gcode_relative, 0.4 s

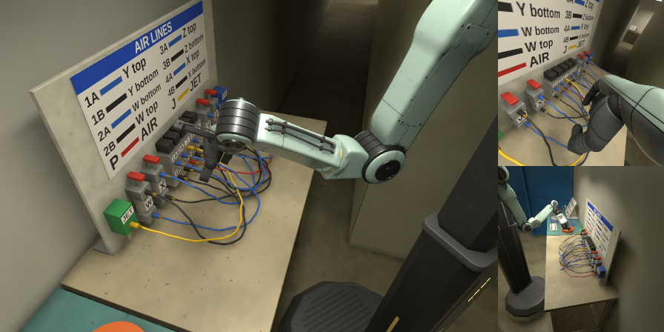R 331 408 238, 18 30 -94, 81 -58 -3, 30, tips 22 22 130, 22 91 132, 8 52 90, -13 48 80. Base. Camera -246 604 762, 66 -36 -66, -48 -88 0

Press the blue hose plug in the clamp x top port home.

G91 G1 X-1.8 Y-0.9 Z0.2 A0.0 B0.0 C0.0 S30.7
